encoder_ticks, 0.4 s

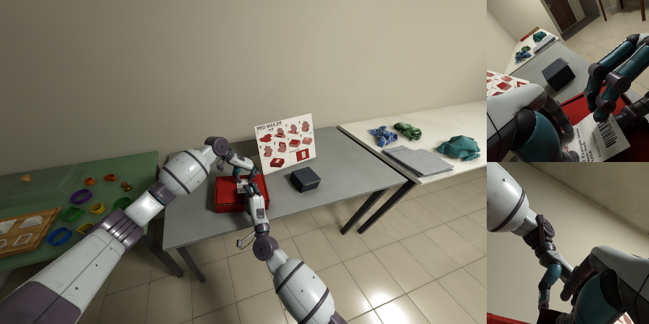R joints 12 19 -35 103 66 34 -43, 632 -17 903, 91 30 -27, 33 -14 94, 20, tips 21 35 153, 30 75 155, 6 76 155. L joints 59 23 -47 84 69 -72 -39, 719 -5 884, 0 0 -100, -22 98 0, 28, tips 22 -36 152, 30 -84 154, 6 -84 154. Torso joints 534. Base. Head 0 42. Camera 154 0 1518, 74 0 -67, 0 -100 0
2185,2267,1645,3222,2795,2433,1564,20,21,35,153,30,75,155,6,76,155,2717,2312,1510,3005,2830,1232,1607,28,22,-36,152,30,-84,154,6,-84,154,534,0,0,2048,2047,2527

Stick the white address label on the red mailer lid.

2190,2271,1639,3224,2801,2439,1560,21,22,35,154,30,75,155,6,76,155,2715,2313,1510,3002,2831,1235,1602,34,21,-31,153,30,-85,154,6,-85,155,534,0,0,2048,2047,2527
